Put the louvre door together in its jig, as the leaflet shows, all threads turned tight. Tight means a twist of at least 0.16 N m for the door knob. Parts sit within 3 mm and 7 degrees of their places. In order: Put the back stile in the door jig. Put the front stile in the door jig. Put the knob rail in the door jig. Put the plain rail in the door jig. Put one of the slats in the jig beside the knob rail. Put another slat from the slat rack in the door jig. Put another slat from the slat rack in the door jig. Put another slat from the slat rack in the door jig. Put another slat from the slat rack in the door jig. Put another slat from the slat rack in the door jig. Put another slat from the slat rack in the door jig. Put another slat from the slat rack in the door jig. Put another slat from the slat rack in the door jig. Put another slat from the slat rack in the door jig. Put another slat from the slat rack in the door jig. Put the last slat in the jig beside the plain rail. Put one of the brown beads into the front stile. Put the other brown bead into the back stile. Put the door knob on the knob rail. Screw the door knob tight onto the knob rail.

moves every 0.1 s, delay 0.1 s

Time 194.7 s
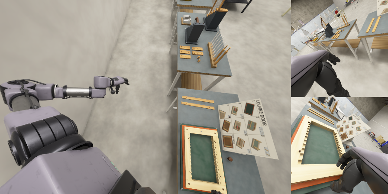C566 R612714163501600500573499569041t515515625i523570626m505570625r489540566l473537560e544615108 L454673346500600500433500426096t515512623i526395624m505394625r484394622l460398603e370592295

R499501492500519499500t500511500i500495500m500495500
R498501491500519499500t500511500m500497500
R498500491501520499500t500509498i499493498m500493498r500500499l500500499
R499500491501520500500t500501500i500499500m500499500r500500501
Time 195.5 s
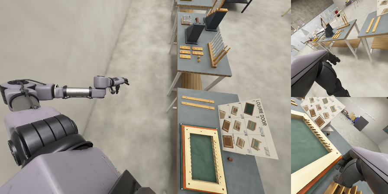C566 R611714155503600500599498516012t516533624i522560625m505560625r489540566l473537559e536618108 L454673346500600500433500426096t515512623i526395624m505394625r484394622l460398603e370592295

R498501489500520500500r500500501l500500501
R498500488500519500500t499488504
R497500487500519499500i500503501
R497501485499519499500
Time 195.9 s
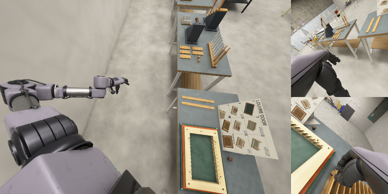C566 R610714150503600500599497487012t515533624i522560625m505561625r489540566l473537560e533620110 L454673346500600500433500426096t515512623i526395624m505394625r484394622l460398603e370592295

R497501484499520500500
R497500483499520500500
R497500481500519500500
R496500479500519500500
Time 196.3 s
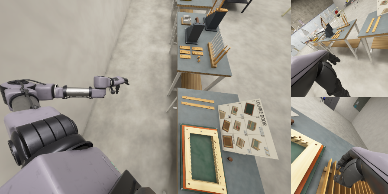C566 R609714143504600498591496458015t515532624i522562626m505561625r489540566l473537560e532622111 L454673346500600500433500426096t515512623i526395624m505394625r484394622l460398603e370592295

R496500476499519500500
R495500473499519500500
R494500468499520500500
R493500462499520499500
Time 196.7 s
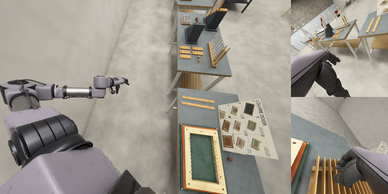C566 R607714133503600497575496434015t515532624i522562626m505561625r489540566l473537560e533620109 L454673346500600500433500426096t515512623i526395624m505394625r484394622l460398603e370592295

R493501458499520499500
R492501456499519500500
R492500455499519501500
R492500454499519500500
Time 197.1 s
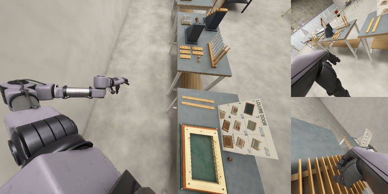C566 R604715115503600495552494415015t515532624i522562626m505561625r489540566l473537560e537614105 L454673346500600500433500426096t515512623i526395624m505394625r484394622l460398603e371592295

R492500453499520500500
R492500455500519500500
R492500455500519500500
R492500453499519501500
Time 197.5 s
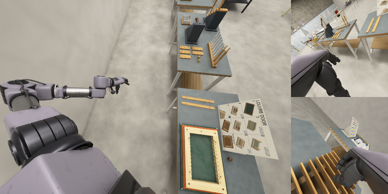C566 R600715095502600494525494403015t515532624i522562626m505561625r489540566l473537560e542607102 L454673346500600500433500426096t515512623i526395624m505394625r484394622l460398603e371592295

R492502455499519501500
R493510456499518500500
R494519463499516500500
R495524477499510500500
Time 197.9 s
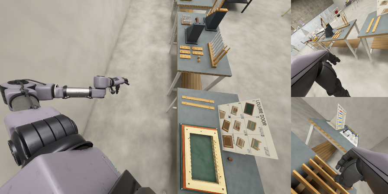C566 R597717075500600494497494400015t515532624i522562626m505561625r489540566l473538560e545607103 L454673346500600500433500426096t515512623i526395624m505394625r484394622l460398603e370592295

R497525491499504500500
R498516499
hold
hold
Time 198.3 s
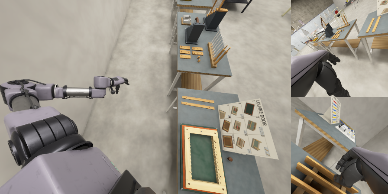C566 R595726068499600493487493401015t515532624i522562626m505561625r489540566l473538560e544620111 L454673347500600500433500426096t515512623i526395624m505394625r484394622l460398603e370592295

R500501500500500500500
hold
hold
hold
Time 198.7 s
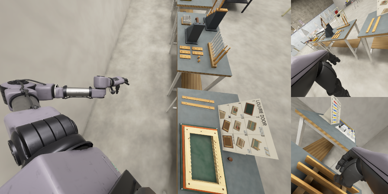C566 R595726068499600493487493401015t515532624i522562626m505561625r489540566l473538560e544620112 L454673346500600500433500426096t515512623i526395624m505394625r484394622l460398603e370592295

hold
R500507499
R500514498501500500500
R500516500
R500513500
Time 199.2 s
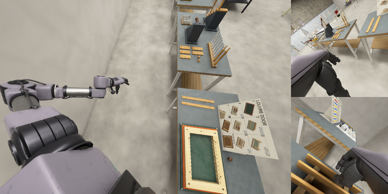C566 R595730068499600494487494401015t515532624i522562626m505561625r489540566l473538560e544624115 L454673346500600500433500426096t515512623i526395624m505394625r484394622l460398603e370592295

R500507500
hold
R500500499
Rt500502500i500497500m500499500
